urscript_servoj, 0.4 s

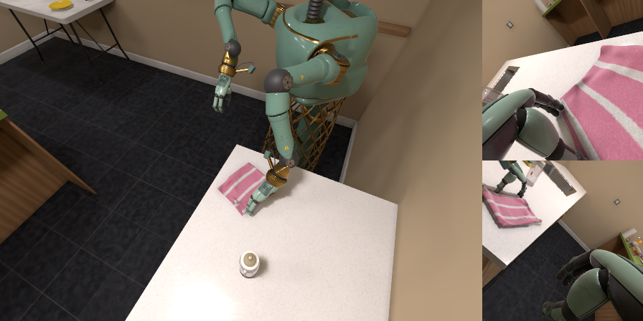R joints 114 17 61 113 64 43 -107, 383 30 133, 0 0 -100, 77 64 0, 36, tips 13 15 104, 18 64 105, 3 64 105. L joints 107 13 -38 103 -38 43 51, 380 400 13, 0 0 -100, -91 -41 0, 77, tips 13 5 105, 17 -85 105, 4 -84 106. Torso joints 793. Camera 539 676 714, -19 -54 -82, -94 33 0
servoj([1.9954, 0.2904, 1.0671, 1.9807, 1.1166, 0.7433, -1.8653]) # right
rq_move(141) # right
set_thumb([0.013, 0.015, 0.104]) # right
set_index([0.018, 0.064, 0.105]) # right
set_middle([0.003, 0.064, 0.105]) # right
servoj([1.8608, 0.2232, -0.6588, 1.8062, -0.6715, 0.7504, 0.8988]) # left
rq_move(13) # left
set_thumb([0.013, 0.005, 0.105]) # left
set_index([0.017, -0.085, 0.105]) # left
set_middle([0.004, -0.084, 0.106]) # left
set_torso([0.793])

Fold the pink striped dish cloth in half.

servoj([1.9969, 0.2926, 1.0673, 1.9834, 1.1163, 0.7437, -1.8648]) # right
rq_move(139) # right
set_thumb([0.012, 0.014, 0.105]) # right
servoj([1.9028, 0.2139, -0.6732, 1.8405, -0.6865, 0.7515, 0.8971]) # left
rq_move(37) # left
set_thumb([0.013, -0.001, 0.104]) # left
set_index([0.018, -0.075, 0.105]) # left
set_middle([0.004, -0.076, 0.106]) # left
